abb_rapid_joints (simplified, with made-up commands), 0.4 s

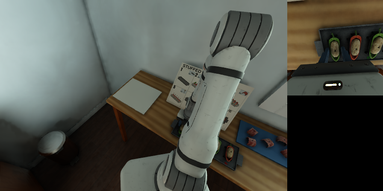R joints 32 29 142 1 8 11, 332 -168 856, 0 0 -100, -69 -72 0, 39. Torso joints 539. Base. Head -9 48. Camera 1 137 1568, 65 -11 -75, -16 -99 0
MoveAbsJ [31.8,29.2,142.4,0.6,8.2,11.3], v10, fine, tool0;
g_MoveTo 39.2;
Set_torso [539.4];
Set_base [0.0,0.0,0.0];
Set_head [-9.2,48.5];

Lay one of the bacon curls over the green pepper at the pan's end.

MoveAbsJ [36.8,21.4,141.5,0.2,16.9,12.7], v150, fine, tool0;
g_MoveTo 55.2;
Set_base [-0.1,-0.1,0.0];
